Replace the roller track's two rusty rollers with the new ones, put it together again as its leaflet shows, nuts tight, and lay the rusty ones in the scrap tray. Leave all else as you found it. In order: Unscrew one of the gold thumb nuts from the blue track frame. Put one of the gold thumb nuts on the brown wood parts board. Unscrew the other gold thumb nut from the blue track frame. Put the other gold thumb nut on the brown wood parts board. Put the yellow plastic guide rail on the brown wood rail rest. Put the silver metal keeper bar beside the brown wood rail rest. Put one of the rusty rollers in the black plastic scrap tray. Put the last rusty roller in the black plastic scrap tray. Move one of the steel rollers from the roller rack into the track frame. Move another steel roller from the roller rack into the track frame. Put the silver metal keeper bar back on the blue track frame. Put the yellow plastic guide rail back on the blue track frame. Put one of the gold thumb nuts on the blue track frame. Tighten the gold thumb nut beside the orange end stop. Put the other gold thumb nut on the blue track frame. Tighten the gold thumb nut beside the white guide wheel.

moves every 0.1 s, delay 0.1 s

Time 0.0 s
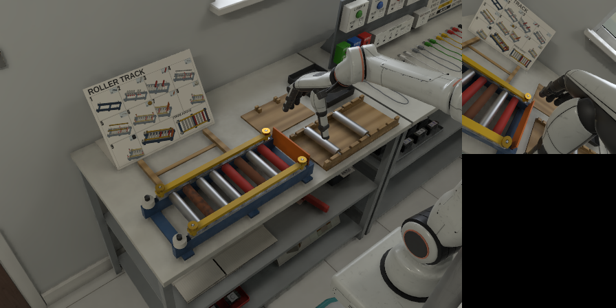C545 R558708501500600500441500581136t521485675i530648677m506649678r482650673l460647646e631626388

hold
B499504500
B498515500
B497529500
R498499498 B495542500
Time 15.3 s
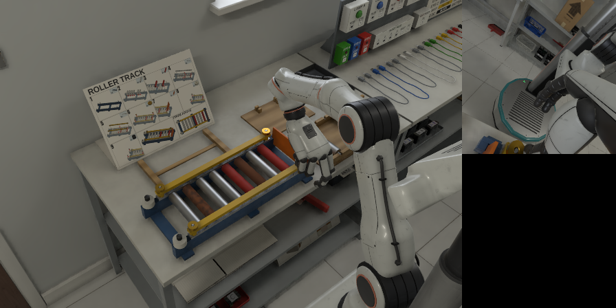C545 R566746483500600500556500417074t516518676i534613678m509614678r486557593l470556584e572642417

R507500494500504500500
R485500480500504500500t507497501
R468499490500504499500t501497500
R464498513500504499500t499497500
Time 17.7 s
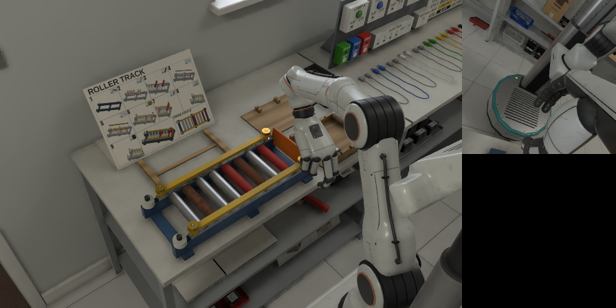C545 R567746481499600499544500410066t525526676i534613678m509614678r486557593l470556584e575642419

R465499517t497495500
R487500532
R511500530
R514499508
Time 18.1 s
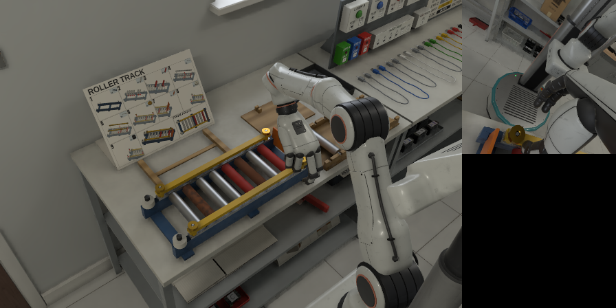C545 R558746488501600499544499410071t522521676i534613678m508614678r486557593l470556584e570646423

R505499484
R508499476
R519499481t503506500
R527498496t505507500
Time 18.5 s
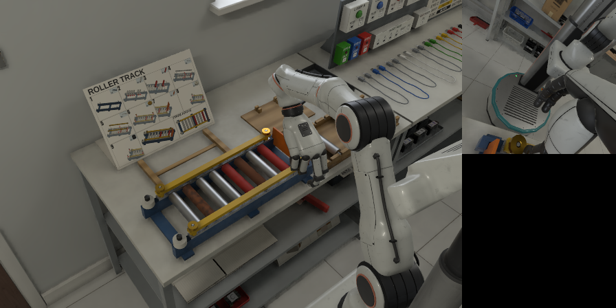C545 R562746483500600500544500410077t516515676i534613678m508614678r486557593l470556584e572644421

R527498506t509506501
R509498496t513501501
R486499481t511495501
R468500492t502497500
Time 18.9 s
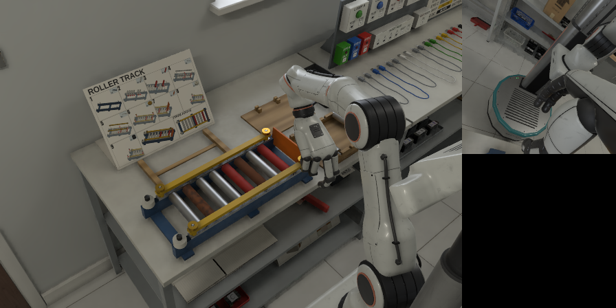C545 R567745481499600500544500410069t524523677i534613678m509614678r486557593l470556584e575642418

R466499517t498497500
R487501532t496498500
R513501529
R515500507
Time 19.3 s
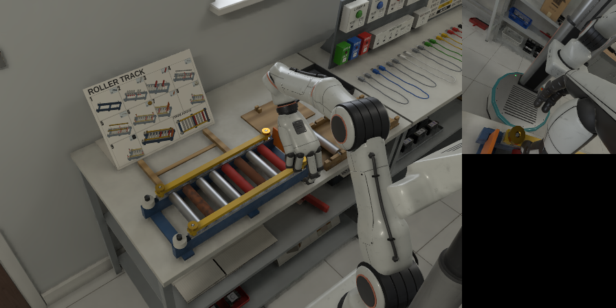C545 R559746488501600499544499410072t522520677i534613678m508614678r486557593l470556584e570646423

R506499484
R508499477
R518499482t503509500
R526499496t505509500
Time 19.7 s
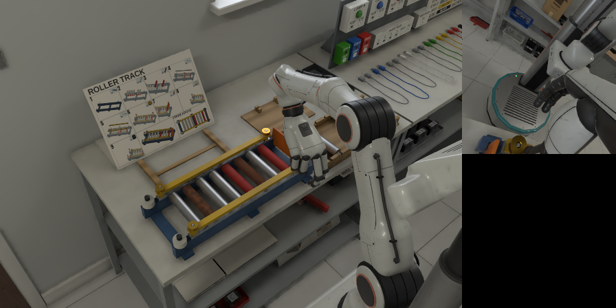C545 R562746483500600500544500410078t516514676i534613678m508614678r486557593l470556584e572644420

R525499505t509508500
R508498495t513502501
R485498482t510497501
R468498495t501496500
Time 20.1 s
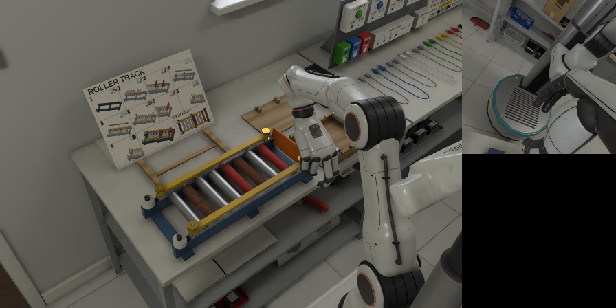C545 R567745481499600500544500410068t524524676i534613678m509614678r486557593l470556584e575641418

R466498520t497496500
R488501533
R512502530t497498500
R515501507
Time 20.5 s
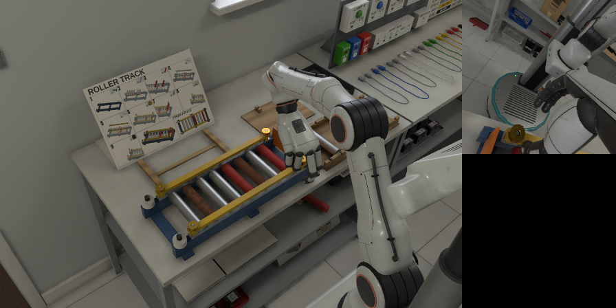C545 R558745489501600499544499410072t522520676i534613678m509614678r486557593l470556584e570647423

R506499483
R509498476
R519498481t502507500
R527498495t505508500
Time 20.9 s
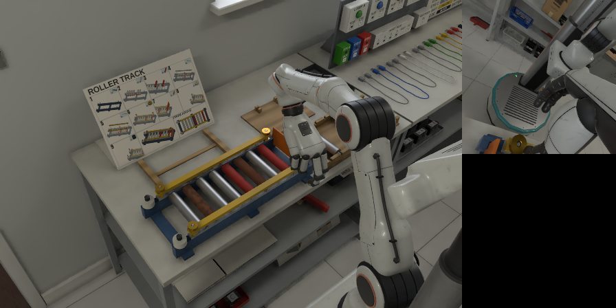C545 R562745484500600500544500410078t515514676i534613678m508614678r486557593l470556584e572644421

R526498505t509508501
R508499495t513503501
R485500482t512496501
R468500493t503496500
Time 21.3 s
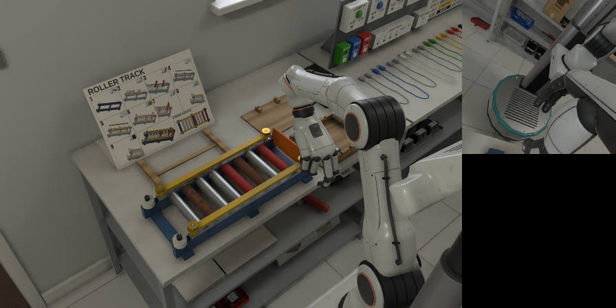C545 R567745481499600500544500410068t523524677i534613678m509614678r486557593l470556584e575641418

R465499517t498496500
R480501530t496497500
R501502529
R517500521
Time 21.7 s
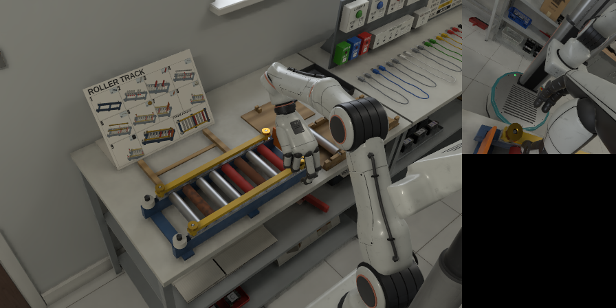C545 R556745488501600499544499410072t522520677i534613678m509614678r486557593l470556584e570646423

R522499512
R516499506
hold
hold
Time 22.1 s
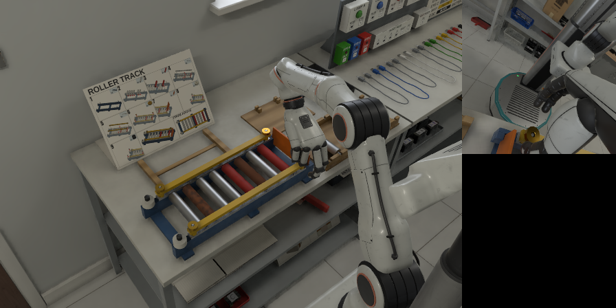C545 R563746493500600499544499410073t522519677i534613678m509614678r486557593l470556584e572649427

hold
R495498490
R490498480
R494498476t499502500
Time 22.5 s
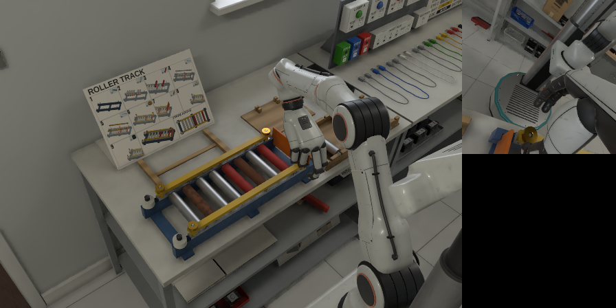C545 R561745490500600500544500410076t523516677i534613678m509614678r486557593l470556584e572648426

R504498477t498506500
R515498483t500507500
R521499491t502507500
R523500501t505506500
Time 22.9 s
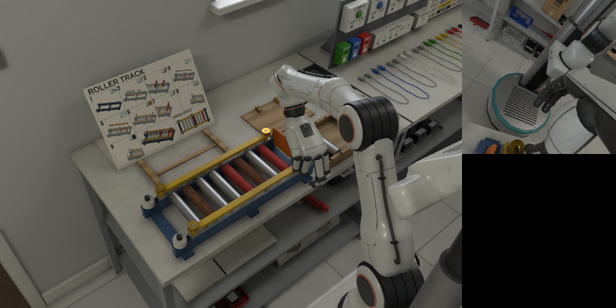C545 R563745482500600500544500410073t516519676i534613678m509614678r486557593l470556584e573643419

R520500507t507503500
R504500494t508498500
R484499480t506495501
R468499492t502496500
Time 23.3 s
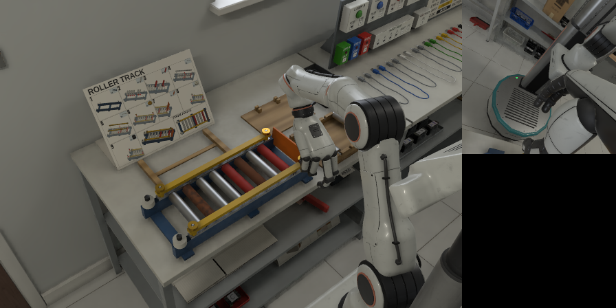C545 R567745481499600500544500410068t523524676i534613678m509614678r486557593l470556584e575641418

R466499517t498497500
R488501531
R512501529t498499500
R514500507
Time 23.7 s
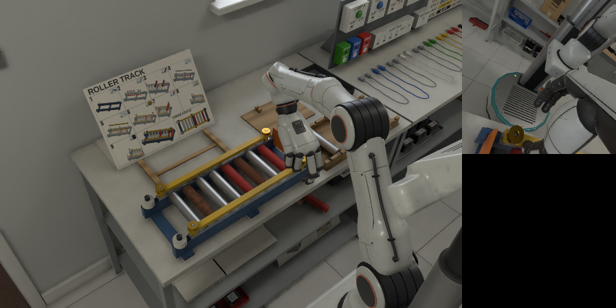C545 R558745488501600499544499410071t522521676i534613678m508614678r486557593l470556584e570646422

R505500485
R508499477
R518498483
R526497497t504506500
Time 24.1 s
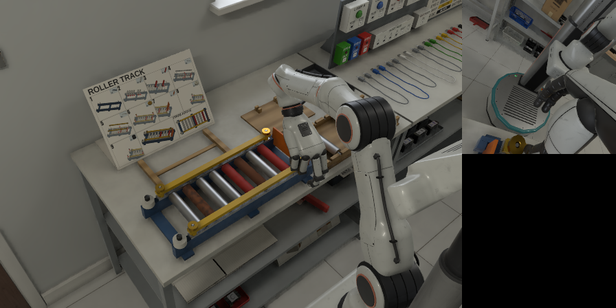C545 R562745483500600500544500410076t517516676i534613678m508614678r486557593l470556584e572644420

R525498506t507505501
R508500495t510500501
R484501481t506495501
R467499493t501497500
